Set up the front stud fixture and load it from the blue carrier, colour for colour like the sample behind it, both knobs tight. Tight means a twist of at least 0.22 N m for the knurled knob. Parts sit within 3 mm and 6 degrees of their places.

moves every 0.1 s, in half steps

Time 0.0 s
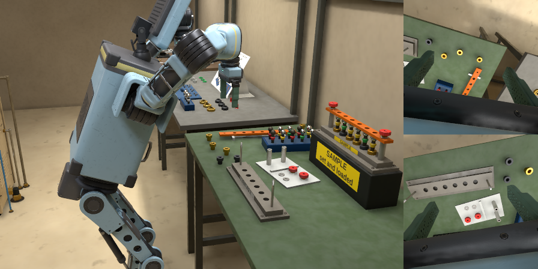C521 R528601604500600500471500596110e499543532 L483588678500600499473501596110e465554751

hold
hold
R502500495500502500500
R504498489499506498500
R506496484501510497500
R510494478501514497500e485500485
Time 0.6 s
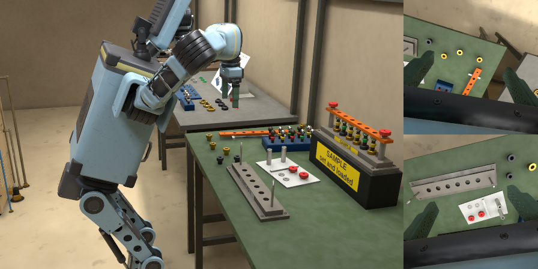C521 R529600601502600501477500597110e498544530 L483588678500600500473501596110e465554751

R511494471501518497500e481500482
R513494464500522496500e477504477
R515496459500524496500e475508472
R514494452503528497500e473510468
R514492448505530496500e470512465
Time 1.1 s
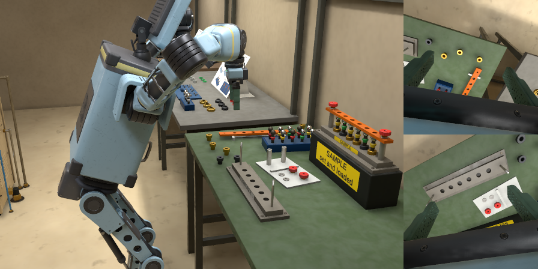C521 R532599591505600501496499600110e491546523 L483587678500600499473501596110e465554751

R513496444505534496500e467516464
R509500441504536498500e467522464
R508502440505538498500e465526461
R508504440508538499500e464530459
R506508438508540499500e467534460
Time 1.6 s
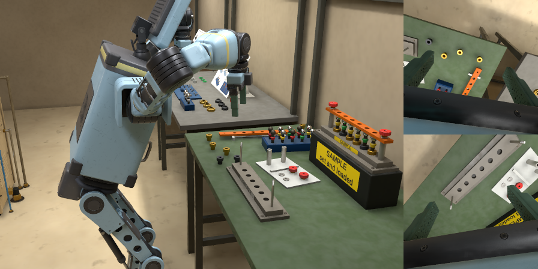C521 R535599573508599506533492594110e482552513 L483587678500600499473501596110e465554751

R503514442509540500500e470542461
R500520445510538502500e473546464
R500526450511538506500e476552465
R500528456511538506500e482554469
R500534465512536508500e488558473
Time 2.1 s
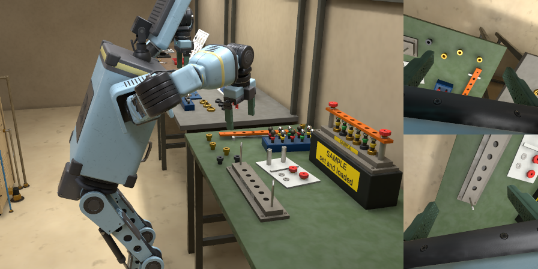C521 R535605560508599514565485574110e475566503 L483588678500600499473501596110e465554751

R500538474512534508500e494560476
R500542485513532510500e500562480
R501542493511528510500e509562485
R503542501510526513500e515562489
R505542511509524511500e523560497
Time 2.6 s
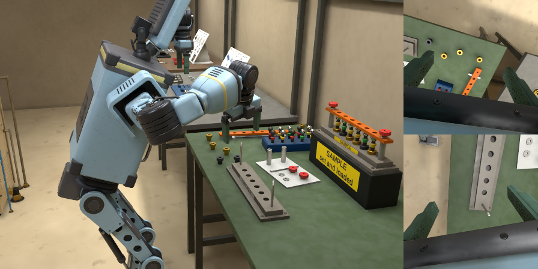C521 R535617557503597523584485551110e476583497 L483588678500600499473501596110e465554751

R504542520507520512500e529558501
R503538527506518513500e537554505
R506532533503516512500
R506532539500512511500
R508526542498510510500e546534519 Le500500500
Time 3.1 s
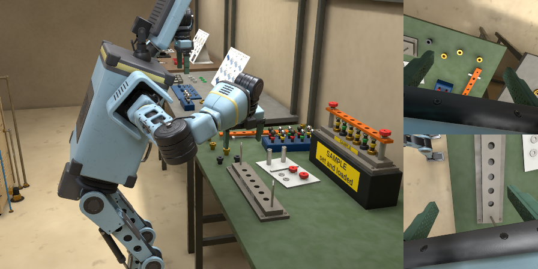C521 R537627566496596527592493538110e485597499 L483588678500600500473500596110e465554751

R508522542497510508500e547522523
R507518547494508507500e551516526
R505518546492506506500e548514525
R507512541490506502500e544506525
R505508537490506502500e543500527
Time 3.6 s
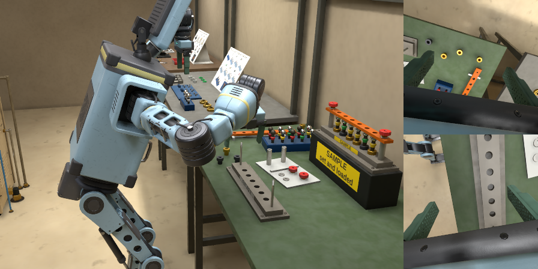C521 R539631576493597521595500532110e498601506 L483588678500600500473500596110e466554751

R505504537489506500500e541494528
R506504533488506499500e535488524
R504504529488504499500e533488525
R504502524489504496500e531490526
R505498522489504496500e528488525
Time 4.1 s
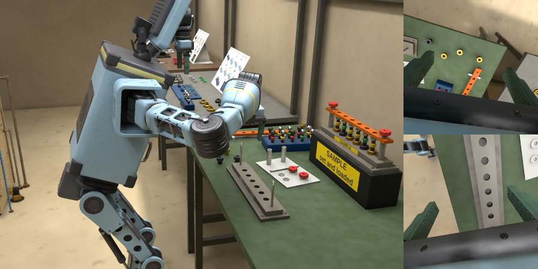C521 R540632585496599510596502527110e508598513 L483588678500600500473500596110e466554751

R504498518489504496500e521482519
R503496516489504496500e519480518
R503498512491504495500e516486517
R504498509492504497500e512486512
R501498508495502498500
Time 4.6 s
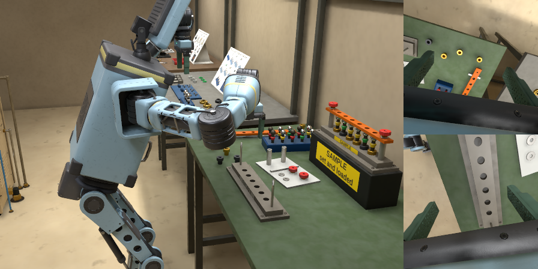C521 R541631589499600502597501524110e513594518 L483588678500600500473500596110e466554751

R502498505497502497500
hold
R500500500497500499500
hold
hold
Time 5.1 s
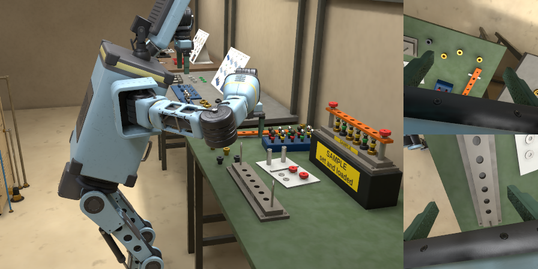C521 R541631590500600500597500523110e514594520 L483588678500600500473500596110e465554751

hold
R491508530500500500460 L499514513500510500460
R483516560500500500460 L499530529500522500460
R475522587500500500460e547498558 L500542544500532500460
R472524600500500500460 L498546551500536500460
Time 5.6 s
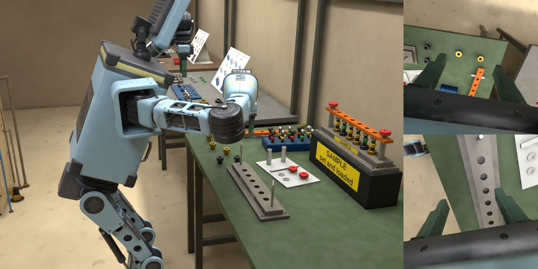C521 R537635604500600500597500523066e521594527 L483594684500600499490501600068e465560756

R469526603500500500473 L498550551500538500471
R470528601 L499548548500538500500
R470532601 L499550548501538502500
R470534601e535510596 L498550551501538502500
R470540601e529512596 L498550551500538500500
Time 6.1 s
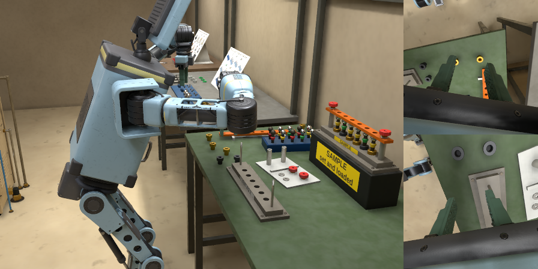C521 R529643631500600499597500523046e533596552 L483608698499600499526501597046e459575767

R471544598e522518595 L498548551502538499500
R472544595e514522597 L498548549502538499500
R474544594e507522595 L498548549500538500500
R471548598 L498550551500538500500
R471548598 L498550551500538500500
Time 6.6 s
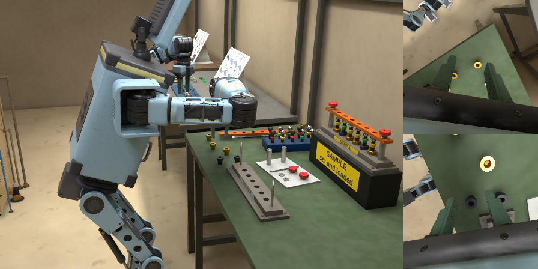C521 R522654655500600499597500523046e537602580 L483620711500600500555500583046e447588776

R472546595 L499548548500538500500
R473544593503500501500 L499548548500538500500
R478538579 L499548548502538499500
R482530563 L498550551502538499500
R490516533 L498548549500538500500
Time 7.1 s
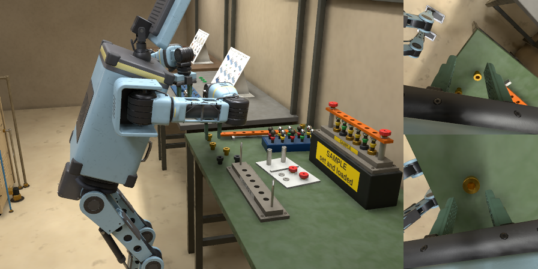C521 R515666679499600500597501523046e532608602 L483635726500600500583500556046e432597780

R498504510 L499548548500538500500
R502500499502500499500 L499548548500538500500
L499548548500536500500
R500500500 L499540542500532500500
L498530531502526499500
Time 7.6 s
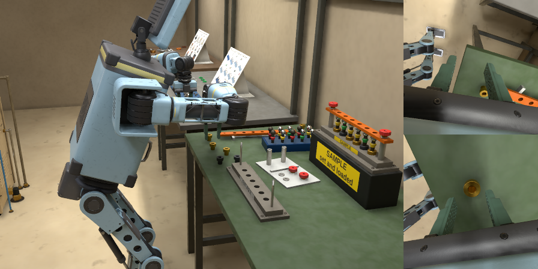C521 R515666679500600501597500523046e532608603 L482646737499600500596501529046e419600781

L501516517501514497500
L501506506
L500500500500500500500
hold
R501502502
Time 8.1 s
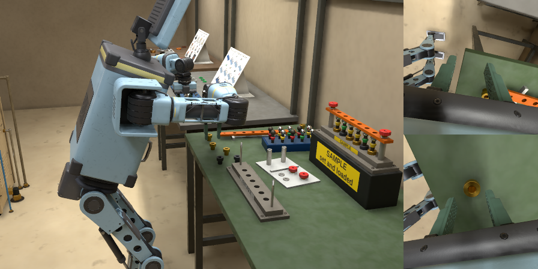C521 R515666679500600501597500523046e532608603 L482648739500600500597500523046e417600781

R502518505
R504534509
R503538507
R502534504
R498522501
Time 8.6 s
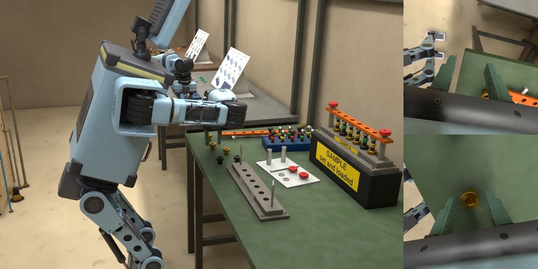C521 R516674681500600500597500523046e531612605 L482648739500600500597500523046e417600781

hold
hold
R500500500500500500460
R500500500500500500460
R500500500500500500461
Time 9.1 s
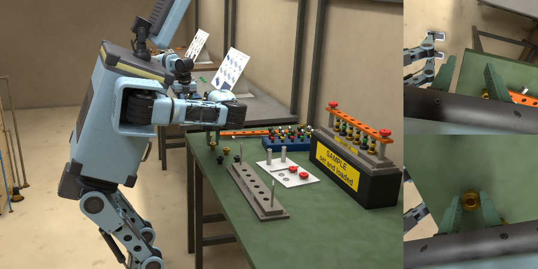C521 R516674681500600501597500523029e531613605 L482648739500600500597500523046e417600781

hold
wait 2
R504470494
R506442484
R516432458
R526436430 L500500500
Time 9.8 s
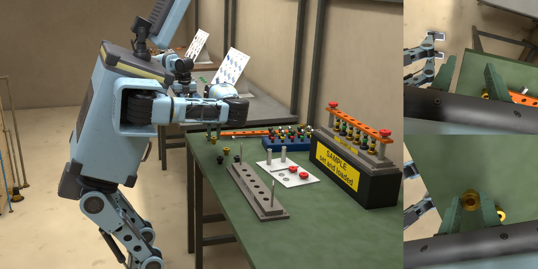C521 R517665676500600501597500523029e533608600 L482648739500600500597500523046e417600781

R533438416
R534444413
R535448410
R535448410
R537448410
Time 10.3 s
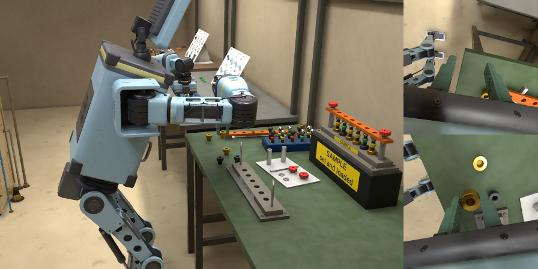C521 R526649653500600501597500523029e537600576 L483648739500600500597500523046e417600781

R537448410e495468408
R535450410e488470409
R536454408e482478410
R537464405e476486410
R538480403e470492413
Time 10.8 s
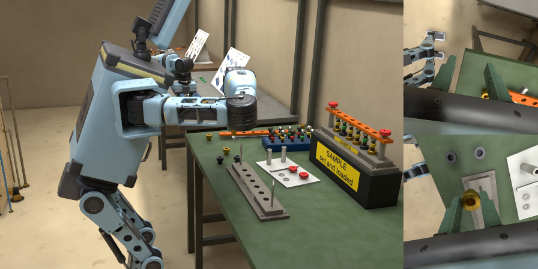C521 R536637628500600501597500523029e533594551 L482648739500600500597500523046e417600781

R538502403
R536528408
R534550413
R532564423
R531570425
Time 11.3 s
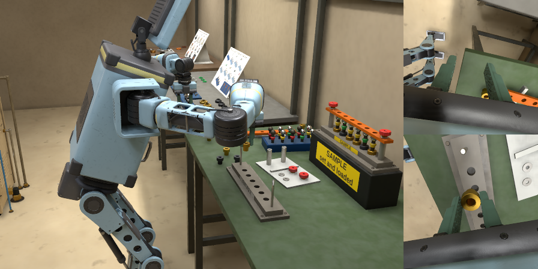C521 R545644605500600501597500523029e523599530 L483648739500600500597500523046e417600781

R530570428
R525560439
R519546454
R511526475
hold
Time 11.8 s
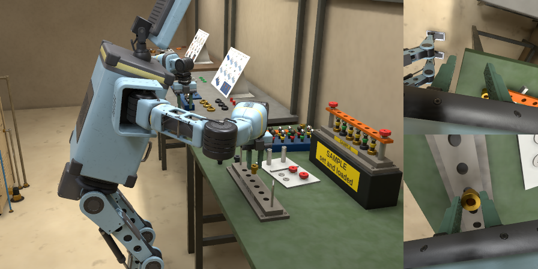C521 R551660589500600500597500523029e515604521 L483648739500600500597500523046e417600781

hold
hold
hold
R495512493
R491524489
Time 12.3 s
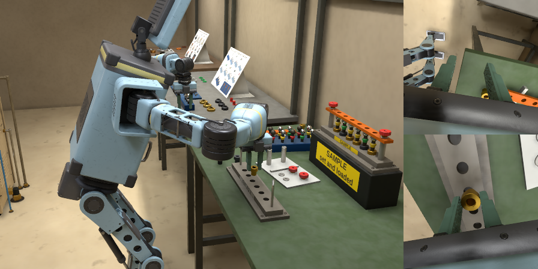C521 R551662588500600500597500523029e515604520 L483648739500600500597500523046e417600781

R493526490
R497522497
R500520500
R500520500
R500522500
